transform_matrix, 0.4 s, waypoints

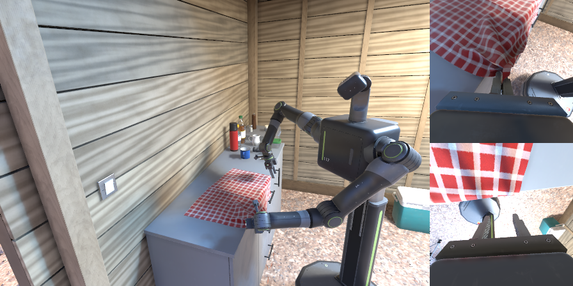R 161 -487 45, -26 14 -96, -70 -71 9, 50. L 536 -110 24, -23 -70 -67, -94 33 -3, 2. Camera 1047 769 830, -33 -88 -34, -93 37 -6
right matrix: 0.669 -0.696 -0.262 0.161 -0.688 -0.713 0.137 -0.487 -0.282 0.089 -0.955 0.045; gripper: 0.050
left matrix: -0.240 -0.943 -0.229 0.536 -0.629 0.331 -0.704 -0.110 0.739 -0.025 -0.673 0.024; gripper: 0.002

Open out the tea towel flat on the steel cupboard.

right matrix: 0.695 -0.695 -0.186 0.264 -0.714 -0.697 -0.065 -0.489 -0.085 0.178 -0.980 0.059
left matrix: -0.231 -0.944 -0.237 0.534 -0.631 0.331 -0.702 -0.111 0.741 -0.013 -0.672 0.024; gripper: 0.000
